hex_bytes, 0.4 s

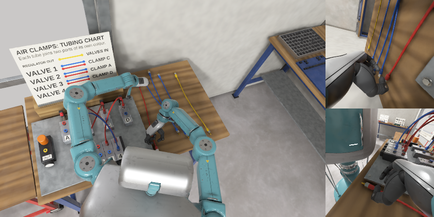R 97 1090 417, 20 86 -46, -94 4 -34, 11, tips 17 28 106, 18 66 107, 6 43 74. L -8 1089 788, -19 87 46, -95 -4 -32, 11, tips 17 -28 106, 17 -66 108, 6 -44 74. Base. Camera 1125, 11 86 50, 99 -12 0

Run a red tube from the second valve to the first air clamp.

8127ED890800800800E298008008008008008008008008007E07F187580E7FE81AE0F800800800800800800800800800800800800
